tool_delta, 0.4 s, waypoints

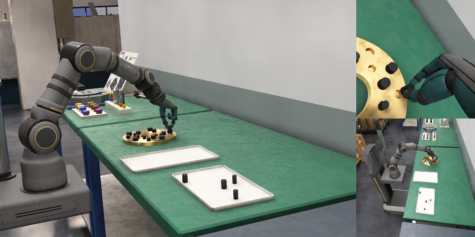R -54 383 1750, 0 100 1, 82 -1 57, 3, tips 12 29 105, 13 52 106, 6 37 55. Base. Camera 441, -1 20 98, 100 5 0

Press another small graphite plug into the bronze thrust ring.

R499499516500500500497t501508497i501492498m500500500 B501500500
